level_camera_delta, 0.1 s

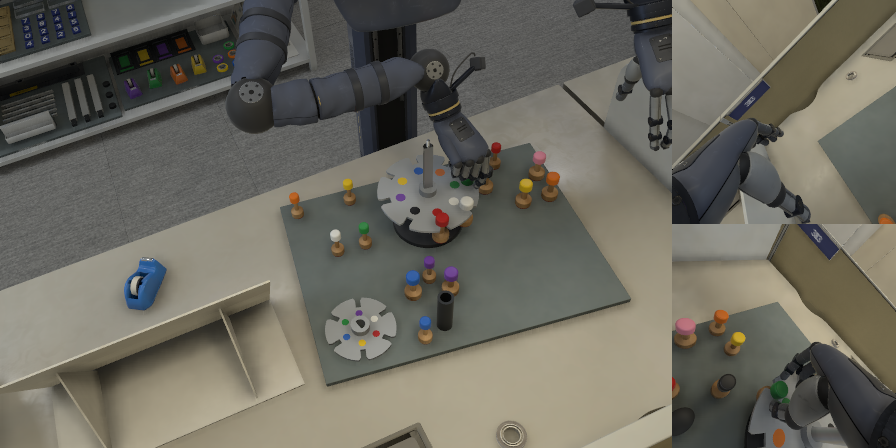R 157 931 859, -1 100 1, 57 1 -82, 19, tips 15 23 124, 15 70 126, 6 45 64, -10 42 57, -22 41 52. L 405 743 784, 0 100 0, -21 0 98, 96, tips 15 12 123, 21 -106 124, 4 -106 125, -13 -107 122, -28 -104 102. Camera 1045, -8 77 63, 99 10 0

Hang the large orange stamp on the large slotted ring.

R500500500500500500502t500498500i500502500m500499508r500499505l501498505
